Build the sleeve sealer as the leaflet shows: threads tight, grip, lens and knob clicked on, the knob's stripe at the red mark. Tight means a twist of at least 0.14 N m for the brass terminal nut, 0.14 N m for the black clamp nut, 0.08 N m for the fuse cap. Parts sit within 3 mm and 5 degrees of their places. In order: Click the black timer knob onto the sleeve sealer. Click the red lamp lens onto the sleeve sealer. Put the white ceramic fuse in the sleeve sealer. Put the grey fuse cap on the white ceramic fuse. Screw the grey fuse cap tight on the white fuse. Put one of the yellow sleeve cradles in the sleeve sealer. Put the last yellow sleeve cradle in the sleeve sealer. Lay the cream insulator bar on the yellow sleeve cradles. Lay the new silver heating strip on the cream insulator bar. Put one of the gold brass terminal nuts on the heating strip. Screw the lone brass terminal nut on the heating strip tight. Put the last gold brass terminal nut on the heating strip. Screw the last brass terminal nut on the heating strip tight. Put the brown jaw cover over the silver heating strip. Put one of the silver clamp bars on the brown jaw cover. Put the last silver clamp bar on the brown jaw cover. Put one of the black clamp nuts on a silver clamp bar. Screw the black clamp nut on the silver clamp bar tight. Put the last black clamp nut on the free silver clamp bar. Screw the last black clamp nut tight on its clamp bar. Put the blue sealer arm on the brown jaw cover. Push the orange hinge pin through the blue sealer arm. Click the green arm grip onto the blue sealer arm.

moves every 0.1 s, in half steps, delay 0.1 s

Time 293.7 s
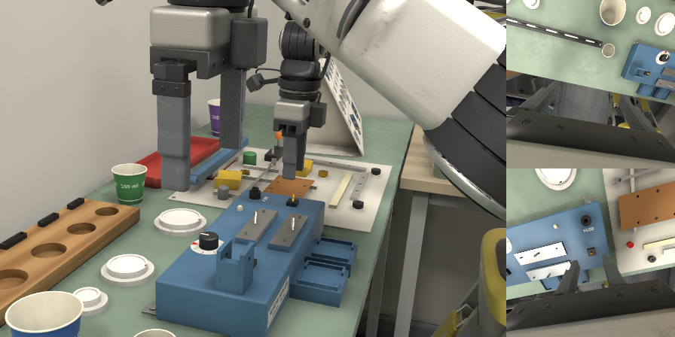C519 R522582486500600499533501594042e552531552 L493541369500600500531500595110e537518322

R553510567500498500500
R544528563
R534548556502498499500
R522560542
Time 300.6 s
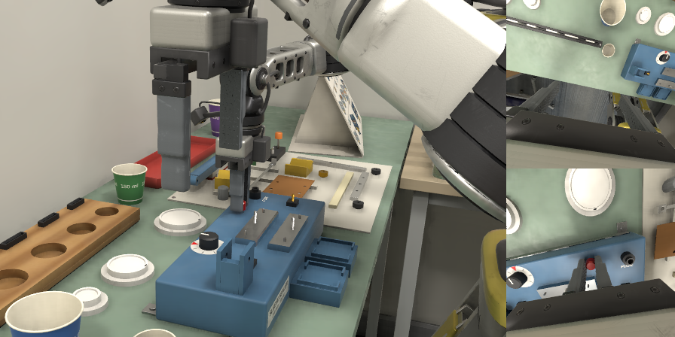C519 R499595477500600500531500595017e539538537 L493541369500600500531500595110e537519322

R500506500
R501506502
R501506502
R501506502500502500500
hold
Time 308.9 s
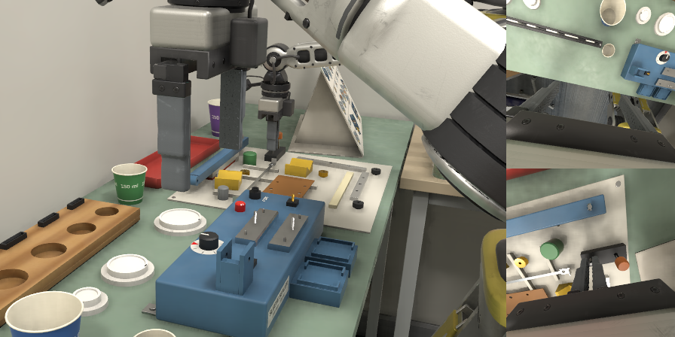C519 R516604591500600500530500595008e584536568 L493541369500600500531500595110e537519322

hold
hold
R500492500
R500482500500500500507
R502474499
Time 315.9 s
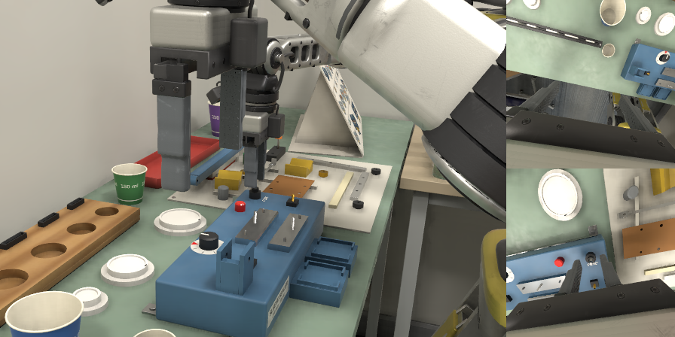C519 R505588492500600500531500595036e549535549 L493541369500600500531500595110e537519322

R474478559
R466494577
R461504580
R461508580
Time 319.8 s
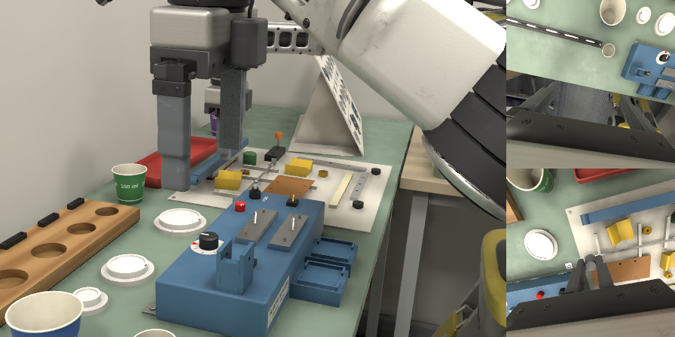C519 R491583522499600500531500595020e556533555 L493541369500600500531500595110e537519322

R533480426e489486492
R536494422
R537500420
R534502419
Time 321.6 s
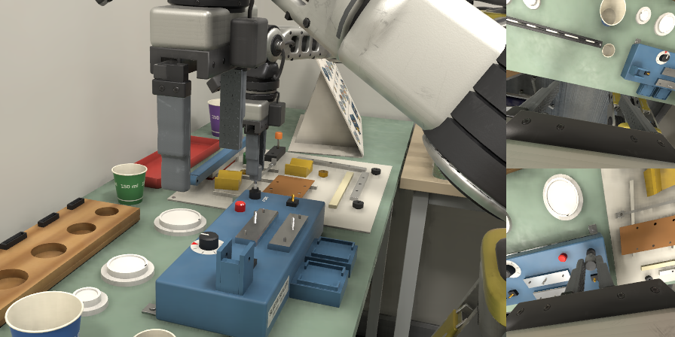C519 R505584492501600500531500595020e548533549 L493541369500600500531500595110e537519322

R500512500
R502510499
R502508499
R502506499
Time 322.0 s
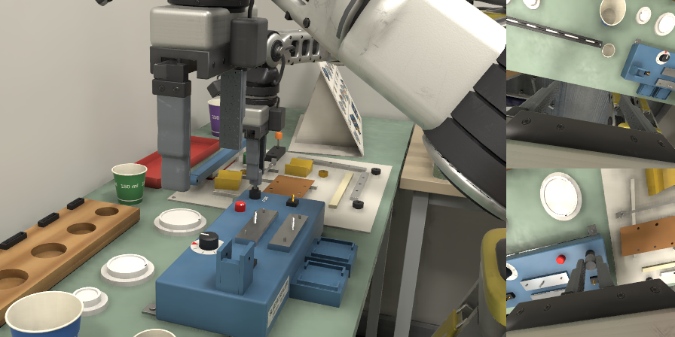C519 R505587492501600500531500595020e549534549 L493541369500600500531500595110e537519322

R500506500
R500506500
R501504502
R500504500
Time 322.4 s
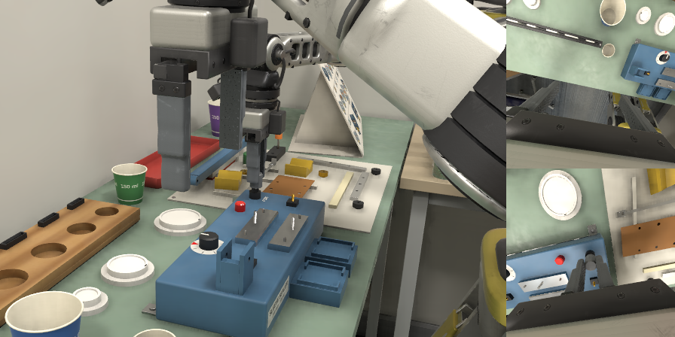C519 R505588492501600500531500595020e549535549 L493541369500600500531500595110e537519322

R500504500
R500504500
R501504502
R500500500
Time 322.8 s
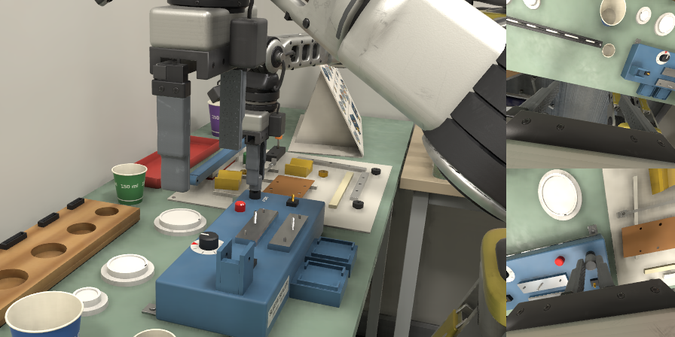C519 R505589492500600500531500595021e549535549 L492541369500600500531500595110e537518322

R501500502
hold
hold
hold
hold
R503502501
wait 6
R503504501500498500507
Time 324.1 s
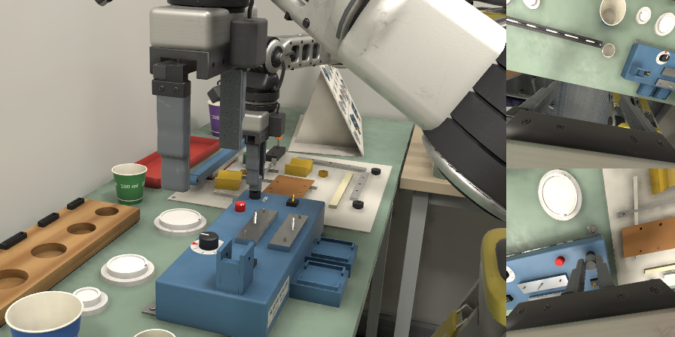C519 R505589492500600500531500595020e549535549 L493541369500600500531500595110e537519322

hold
hold
hold
hold
R503502501
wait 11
R503502501502508499500
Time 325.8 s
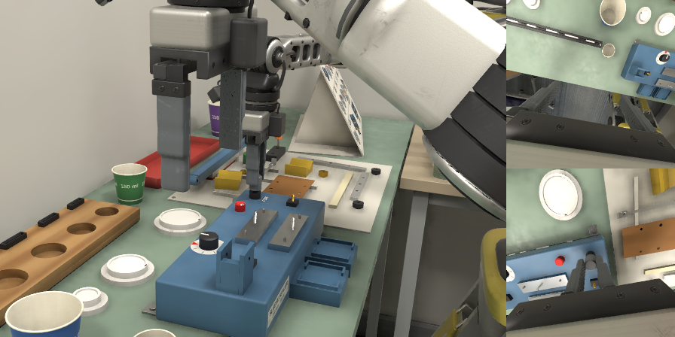C519 R505589492500600500531500595021e549535549 L493541369500600500531500595110e537518322

R503502501502520499500
R503502501502528499500
R503502501501532497500
R503502501501532497500
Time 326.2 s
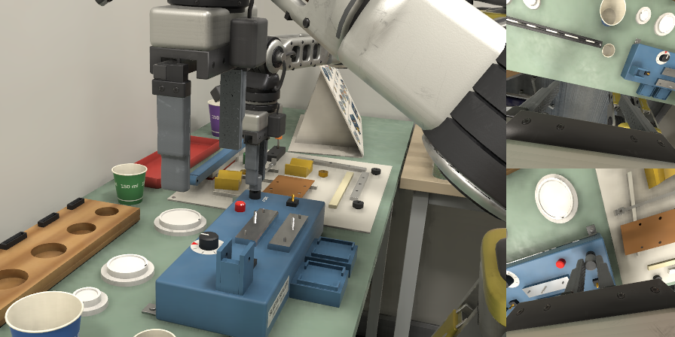C519 R505589492500600500542500591021e549536549 L493541369500600500531500595110e537518322

R503502501502532499500
R503502501502532499500
R503502501500532500500
R503502501500532500500
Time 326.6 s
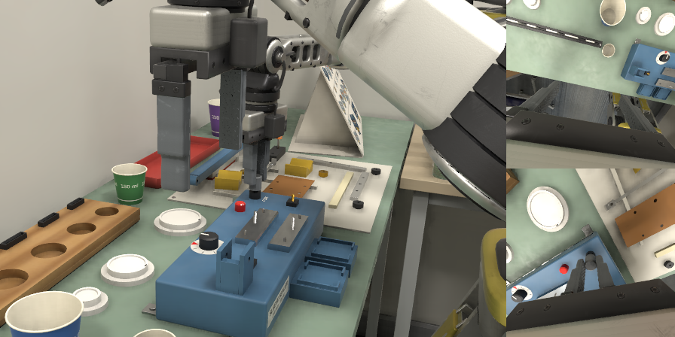C519 R505589492500600500562500579021e549536549 L493541369500600500531500595110e537518322

R502502499501532497500
R502502499501532497500
R502502499500532500500
R503502501500530500500
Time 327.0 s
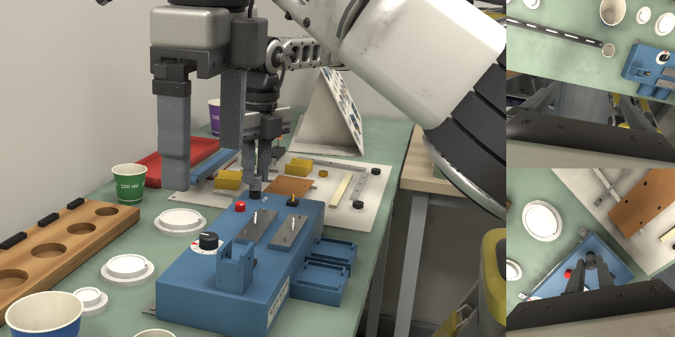C519 R505589492500600500580500560021e549537549 L493541369500600500531500595110e537518322

R503502501500530500500
R503502501502532499500
R502502499502532499500
R502502499499532498500
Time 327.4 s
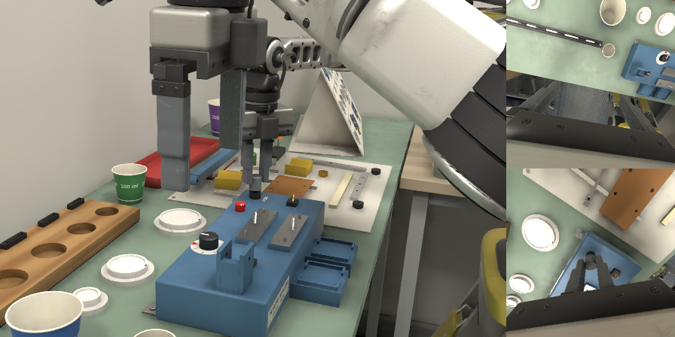C519 R505589492500600500590500543021e549537549 L493541369500600500531500595110e537518322

R501502502499532498500
R501502502500524500500
R501502502500512500500
hold
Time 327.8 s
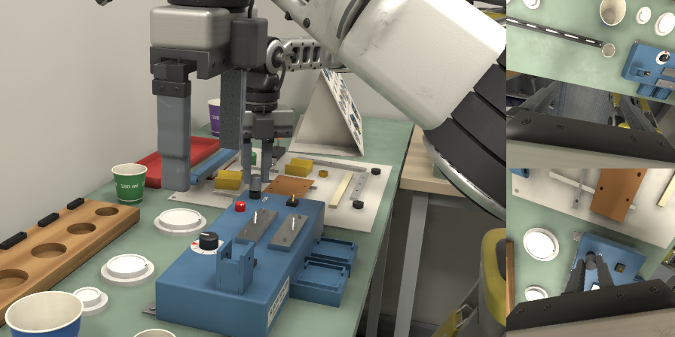C519 R505589492500600500598500521021e549538549 L493541369500600500531500595110e537519322

hold
R500500500500500500515
R500500500500500500512
hold
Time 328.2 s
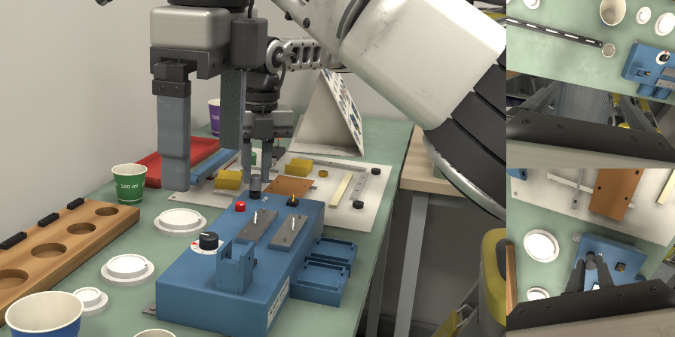C519 R505589492500600500598500521026e549538549 L493541369500600500531500595110e537519322

hold
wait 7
R500500500500486500500
R500500500500462500500
R500500500500444500500
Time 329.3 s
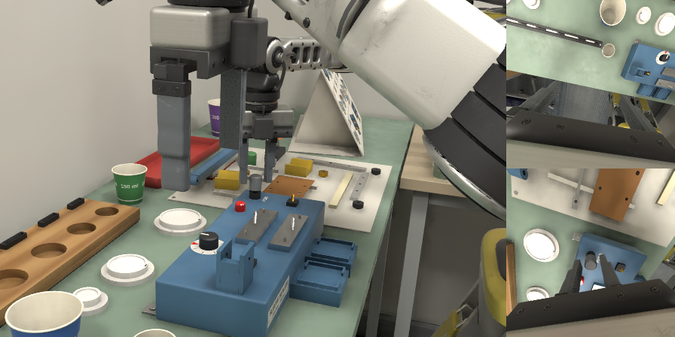C519 R505589492500600500596500528033e549538549 L493541369500600500531500595110e537518322

R500500500500438500500
R500500500500436500500
R500500500500436500500
R502500499500436500500
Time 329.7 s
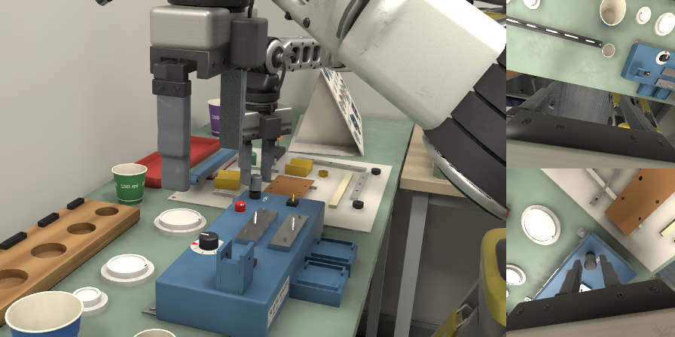C519 R505589492500600500578500563033e549537549 L493541369500600500531500595110e537518322

R502500499499438498500
R500500500499438498500
R499500498498438501500
R499500498498436501500
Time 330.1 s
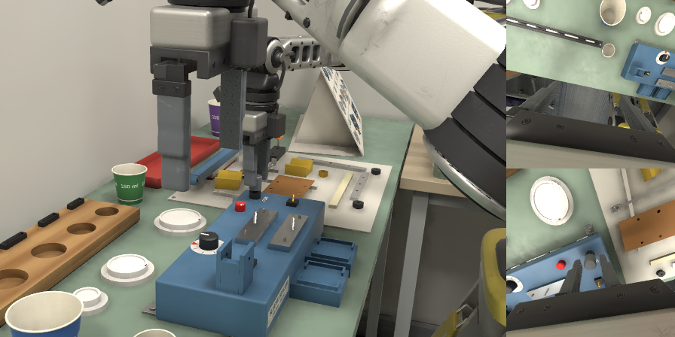C519 R506589492501600500541500591033e549537549 L493541369500600500531500595110e537518322

R500500500500436500500
R500500500500438500500
R500500500500438500500
R500500500500438500500
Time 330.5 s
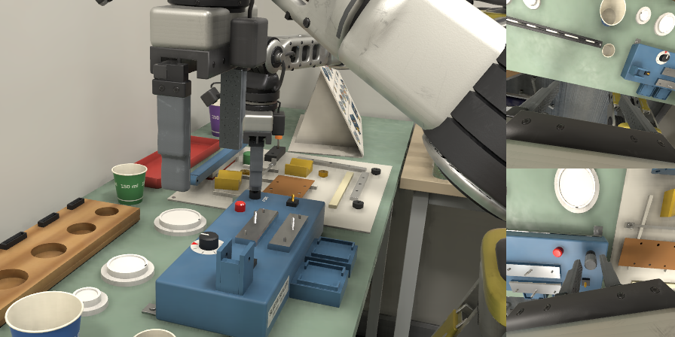C519 R505589492501600500496500600033e549536549 L493541369500600500531500595110e537518322

R500500500500436500500
R500500500500436500500
R500500500500438500500
R500500500500438500500
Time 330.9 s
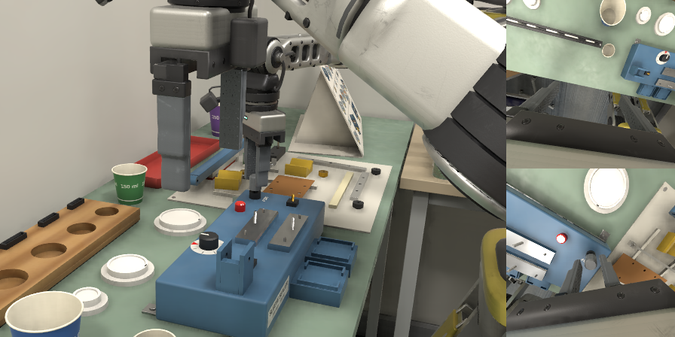C519 R506589492501600500451500587033e549535549 L493541369500600500531500595110e537518322

R501500502500436500500
R501500502499436498500
R500500500499438498500
R500500500500438500500
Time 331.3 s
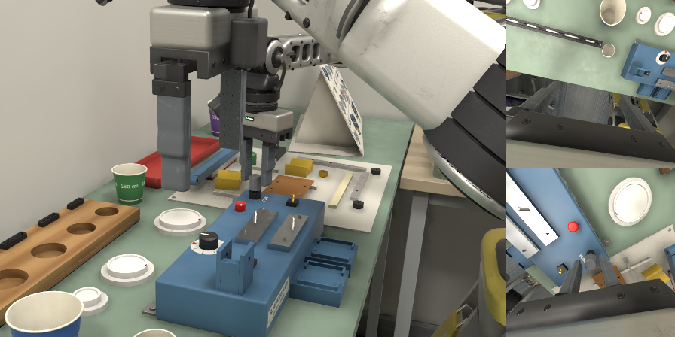C519 R506589492501600500414501551033e549535549 L493541369500600500531500595110e537518322

R500500500498438501500
R498500501500438500500
R500500500500436500500
R499500498500436500500
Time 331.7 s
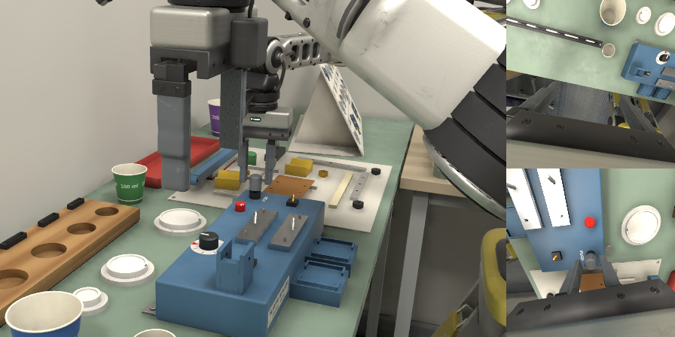C519 R505589492501600501401501513033e549534549 L493541369500600500531500595110e537518322

R500500500500452500500
R500500500500476500500
hold
hold
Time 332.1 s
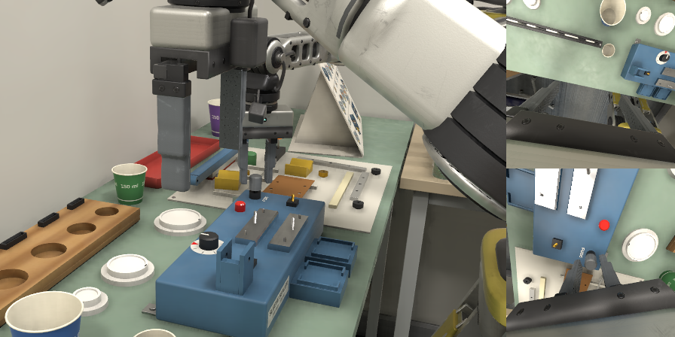C519 R505589492501600501402501479033e548534549 L493541369500600500531500595110e537518322

hold
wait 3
R500500500500500500497
hold
R500500500500500500497
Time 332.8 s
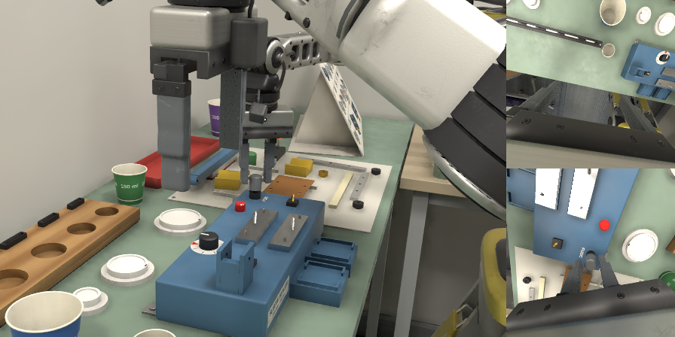C519 R505589492501600501402501479030e548534549 L493541369500600500531500595110e537518322

hold
R500500500500500500497
hold
R500500500500500500497
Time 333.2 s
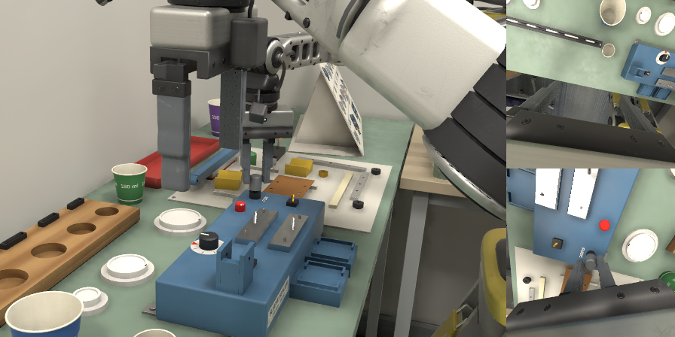C519 R505589492501600501402501479024e548534549 L493541369500600500531500595110e537518322

hold
R500500500499500498497
hold
R500500500500500500500
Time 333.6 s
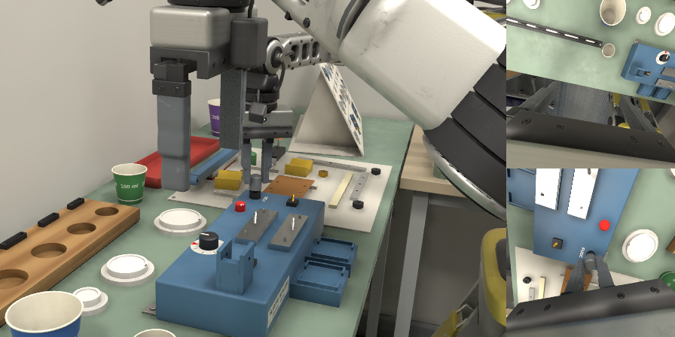C519 R505589492501600500402501479021e548534549 L493541369500600500531500595110e537519322

hold
R500500500500500500497
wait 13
R500500500500518500500
R500500500500548500500
R500500500500570500500
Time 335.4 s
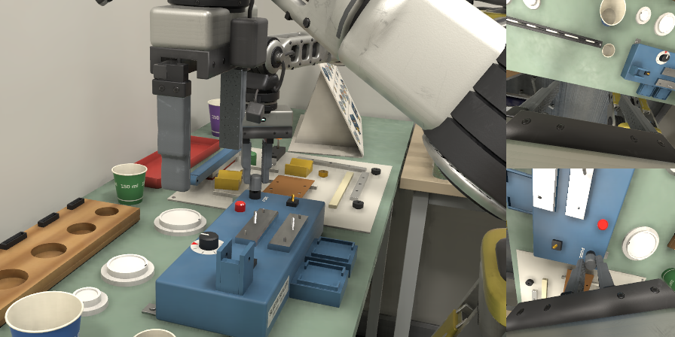C519 R505589492501600500401501489021e548534549 L493541369500600500531500595110e537518322

R500500500500578500500
R500500500500580500500
R500500500502580499500
R500500500502578499500
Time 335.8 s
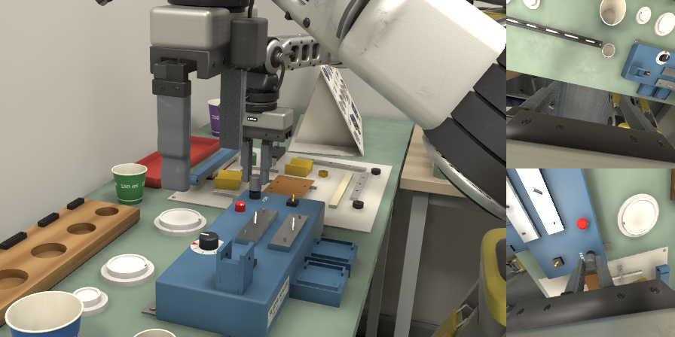C519 R505589492501600500410501544021e549535549 L493541369500600500531500595110e537518322

R500500500501578502500
R500500500501580502500
R500500500500580500500
R500500500500578500500
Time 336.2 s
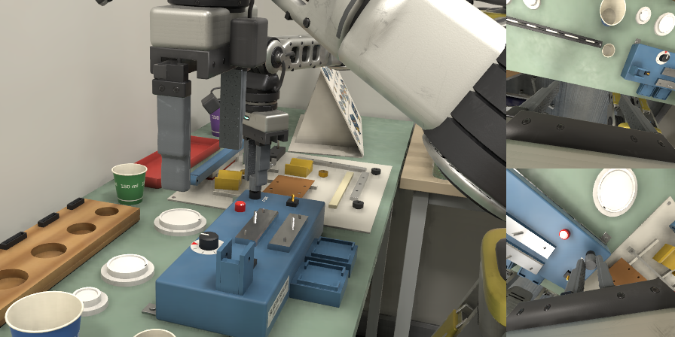C519 R505589492501600500449501586021e549536549 L493541369500600500531500595110e537519322

R500500500500578500500
R500500500500580500500
R500500500502580499500
R500500500502578499500
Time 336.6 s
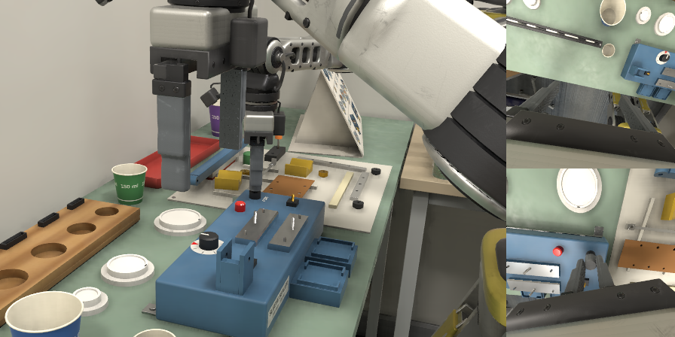C519 R505589492501600499505501600021e549538549 L493541369500600500531500595110e537519322

R500500500500578500500
R500500500500580500500
R500500500500580500500
R500500500501578502500
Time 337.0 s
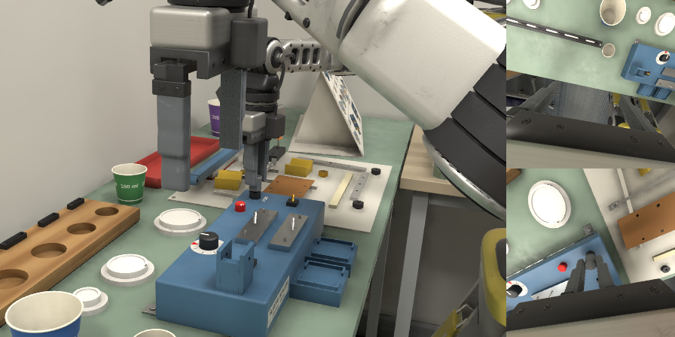C519 R505589492501600499559500581021e549539549 L493541369500600500531500595110e537518322

R500500500502578499500
R500500500502580499500
R500500500500580500500
R500500500500578500500
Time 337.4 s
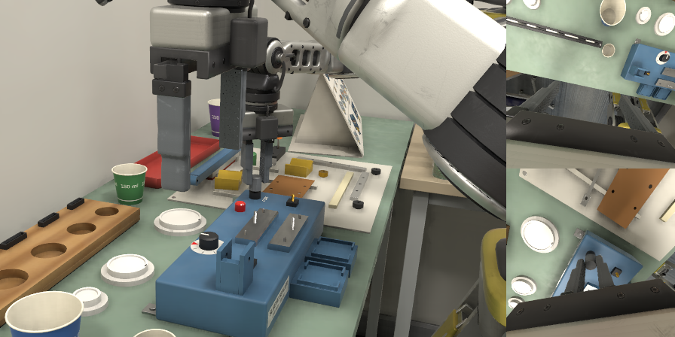C519 R505589492500600500594500535021e549541548 L493541369500600500531500595110e537518322

R500500500500578500500
R500500500500562500500
R500500500500532500500
hold
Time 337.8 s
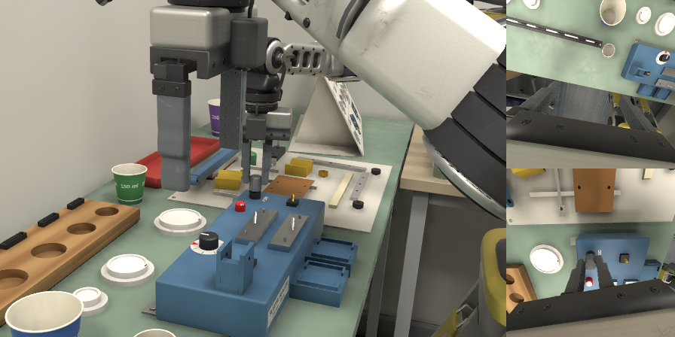C519 R505589492500600500599500486021e550543548 L493541369500600500531500595110e537518322

hold
R500500500500500500512
hold
hold
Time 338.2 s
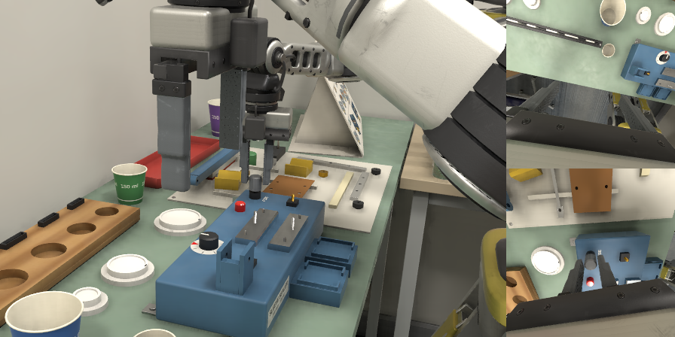C519 R505589492500600500599500485033e550543548 L493541369500600500531500595110e537518322

hold
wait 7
R500500500500486500500
R500500500500462500500
R500500500500444500500
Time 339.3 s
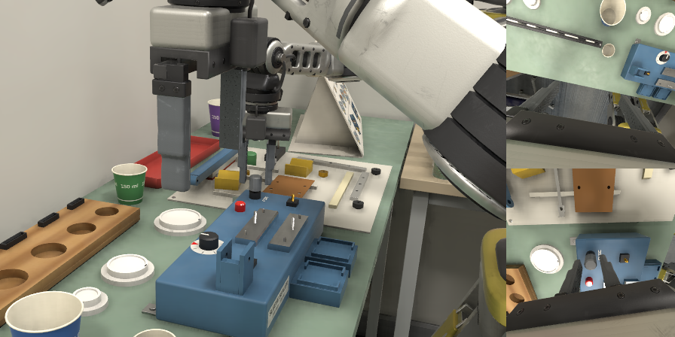C519 R505589492500600500600500493033e550543548 L493541369500600500531500595110e537519322

R500500500500438500500
R500500500500436500500
R500500500500436500500
R500500500500438500500
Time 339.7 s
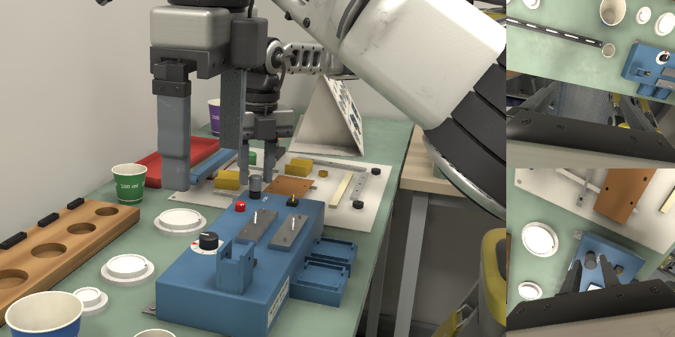C519 R505589492500600500593500538033e549541548 L493541369500600500531500595110e537518322

R500500500500438500500
R500500500500436500500
R500500500499436498500
R500500500499438498500
